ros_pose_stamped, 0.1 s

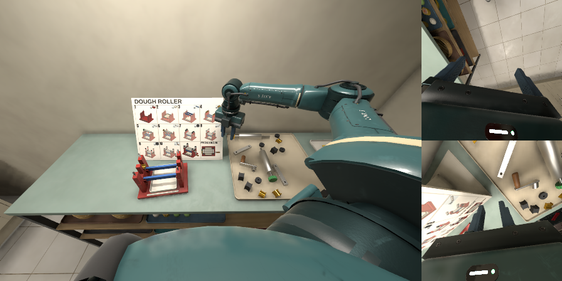R 465 -350 150, 0 0 -100, -86 -51 0, 31. L 275 419 253, 0 0 -100, -50 87 0, 110. Base. Head -31 43. Camera 100 -43 563, 62 -38 -69, -52 -86 0
right_pose: {position: {x: 0.4652, y: -0.3502, z: 0.1505}, orientation: {x: 0.868, y: -0.496, z: 0.003, w: 0.000}}
right_gripper: {position: 0.0315}
left_pose: {position: {x: 0.2749, y: 0.4195, z: 0.2531}, orientation: {x: -0.260, y: 0.966, z: -0.002, w: 0.001}}
left_gripper: {position: 0.1100}
base: {forward: 0.0000, left: 0.0000, turn_left: 0.000}
head: {pan: -0.542, tilt: 0.755}

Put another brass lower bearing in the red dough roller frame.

right_pose: {position: {x: 0.4535, y: -0.4085, z: 0.1405}, orientation: {x: 0.843, y: -0.537, z: 0.003, w: 0.000}}
left_pose: {position: {x: 0.2744, y: 0.4193, z: 0.2529}, orientation: {x: -0.259, y: 0.966, z: -0.001, w: 0.001}}
base: {forward: -0.0001, left: -0.0001, turn_left: 0.000}
